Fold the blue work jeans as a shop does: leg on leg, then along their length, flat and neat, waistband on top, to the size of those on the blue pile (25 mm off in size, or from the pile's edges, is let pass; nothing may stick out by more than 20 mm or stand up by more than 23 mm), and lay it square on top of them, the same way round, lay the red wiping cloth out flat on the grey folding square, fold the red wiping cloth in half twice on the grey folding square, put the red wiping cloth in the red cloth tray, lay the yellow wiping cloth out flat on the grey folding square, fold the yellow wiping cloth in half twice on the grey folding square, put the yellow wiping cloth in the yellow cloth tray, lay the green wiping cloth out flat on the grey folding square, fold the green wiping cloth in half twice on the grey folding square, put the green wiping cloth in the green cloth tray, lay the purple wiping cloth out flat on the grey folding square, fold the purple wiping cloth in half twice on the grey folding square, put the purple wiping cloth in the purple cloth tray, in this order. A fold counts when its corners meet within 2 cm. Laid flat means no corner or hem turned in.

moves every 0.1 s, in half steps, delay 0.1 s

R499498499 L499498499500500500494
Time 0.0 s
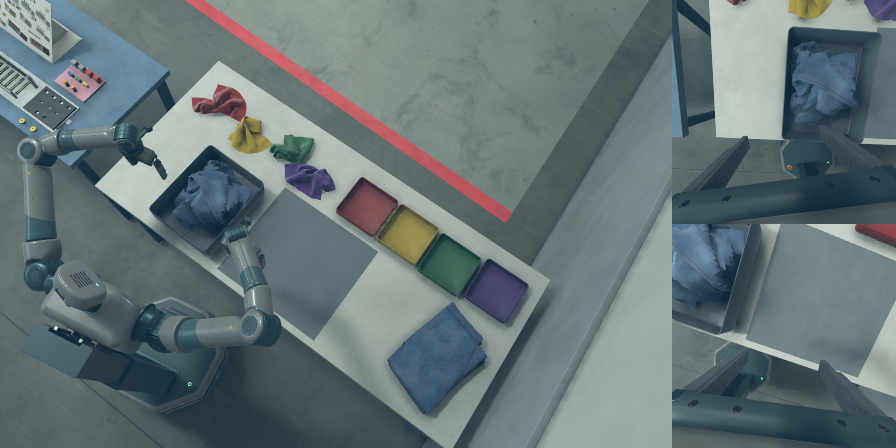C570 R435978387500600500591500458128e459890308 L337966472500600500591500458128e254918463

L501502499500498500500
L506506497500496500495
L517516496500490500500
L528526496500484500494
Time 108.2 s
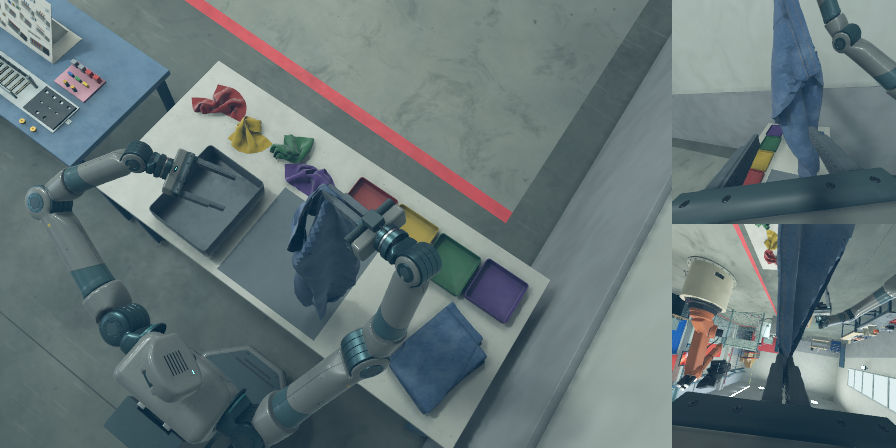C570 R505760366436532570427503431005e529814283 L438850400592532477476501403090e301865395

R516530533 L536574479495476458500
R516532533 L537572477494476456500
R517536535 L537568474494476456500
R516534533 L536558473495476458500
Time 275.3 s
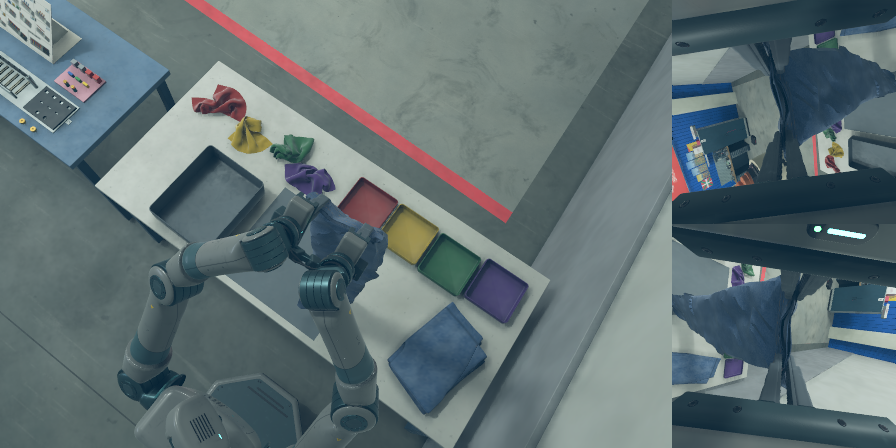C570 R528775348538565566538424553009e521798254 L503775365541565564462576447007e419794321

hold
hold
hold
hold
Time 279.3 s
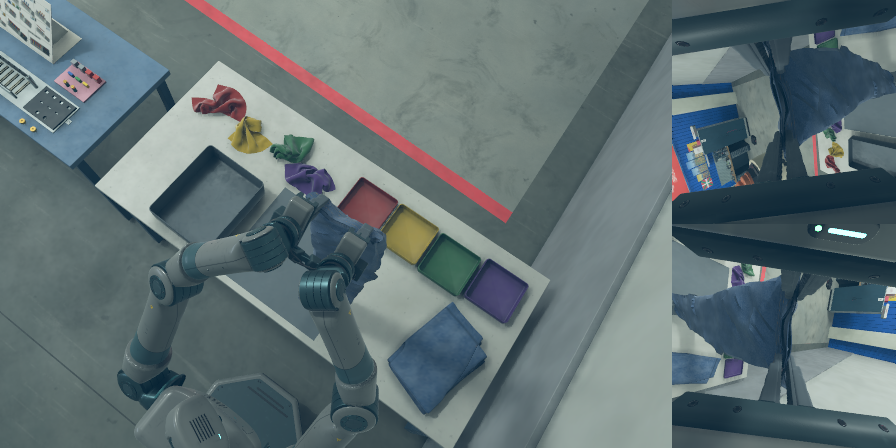C570 R528775348538565566538424553009e521798254 L503775365541565564463576447007e419794321

hold
hold
hold
hold
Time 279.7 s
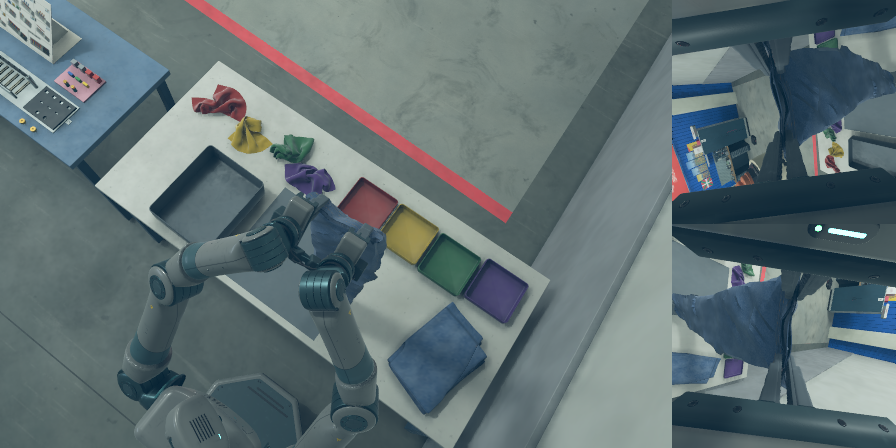C570 R528775348538565566538424553009e521798254 L503775365541565564463576447007e419794321

hold
hold
hold
hold
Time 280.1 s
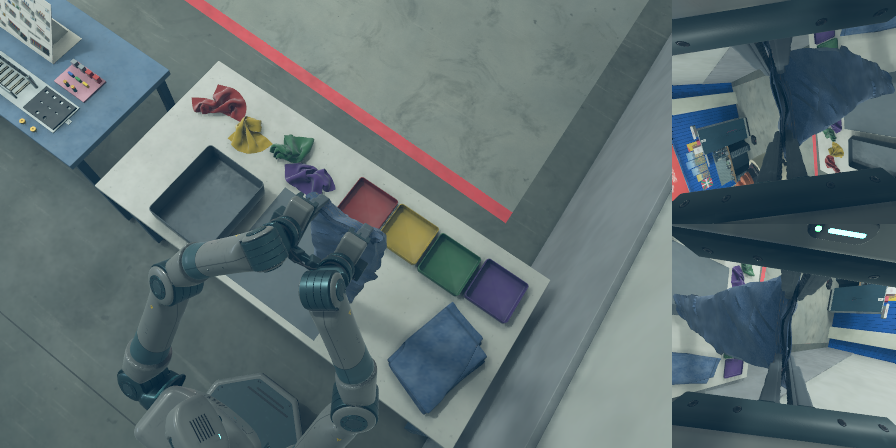C570 R528775348538565566538424553009e521798254 L503775365541565564463576447007e419794321

hold
hold
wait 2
R496496496499500499500 L496498496499500499500
R496496496497500494500 L496500496498500496500
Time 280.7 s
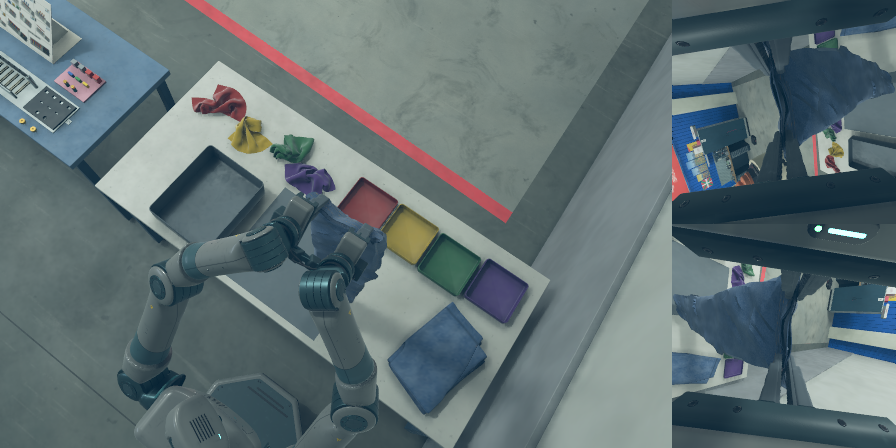C570 R528775348538565566538424553009e521798254 L503775365541565564463576447007e419794321

R496494496495500493500 L496504496495500493500
R494494497495500490500 L496506496495500490500
R494492497494500489500 L494508497494500489500
R496492499492500488500 L494508497492500488500
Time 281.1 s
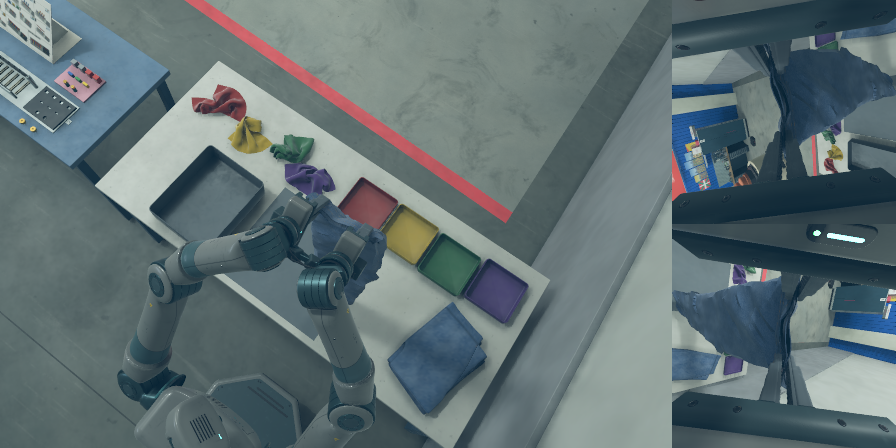C570 R528775348539565564536424555009e519797255 L503775365543565563464576445007e418794323

R494492497492500488500 L497510497491500489500
R496492496494500489500 L497508497491500489500
R497492494494500489500 L498508496492500490500
L498506496494500492500
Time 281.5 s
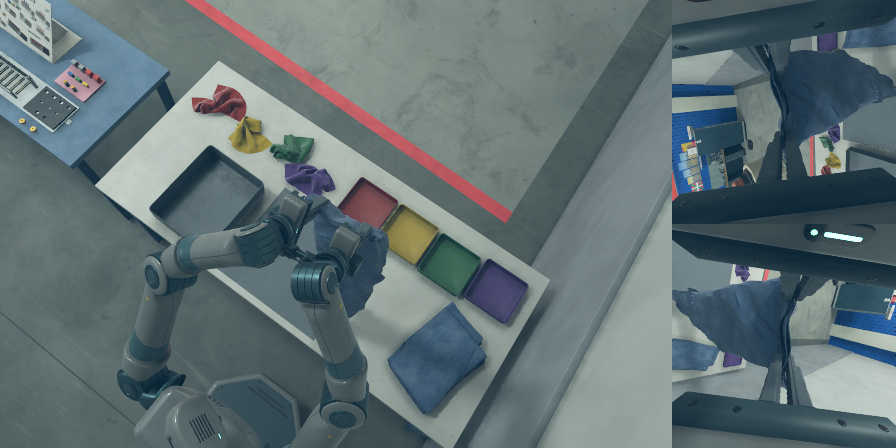C570 R528774348543566562531425558009e515796256 L503777365546565560469575442007e415796327

R498494496498500493500
L497500494498500496500
R496496496500500497500
hold
